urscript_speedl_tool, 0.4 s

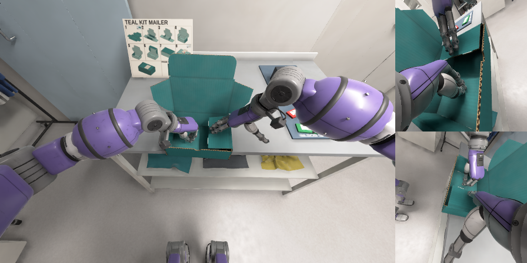R 152 419 272, 28 95 -12, -88 30 38, 96, tips 17 -31 114, 27 145 96, 11 158 95, -18 146 97. L -36 490 311, -2 100 5, -87 0 -50, 0, tips 15 -46 123, 22 -50 124, 5 -47 123, -10 -43 56. Base. Head 0 54. Camera 1327, 0 81 58, 100 0 0

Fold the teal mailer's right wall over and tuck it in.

speedl(in_tool([-0.002, -0.001, -0.004, 0.34, -0.01, -0.01]), a=5) # right
rq_move(0) # right
set_thumb([0.000, 0.000, 0.000]) # right
set_index([0.000, 0.000, 0.000]) # right
set_middle([-0.013, -0.026, 0.032]) # right
set_ring([-0.002, 0.015, -0.024]) # right
speedl(in_tool([0.000, 0.000, 0.000, 0.00, 0.00, 0.00]), a=5) # left
rq_move(255) # left
set_thumb([0.000, 0.000, 0.000]) # left
set_index([0.000, 0.000, 0.000]) # left
set_middle([0.000, 0.000, 0.000]) # left
set_ring([0.000, 0.000, 0.000]) # left
set_base([0.000, 0.000, 0.000])
set_head([0.00, 0.00])
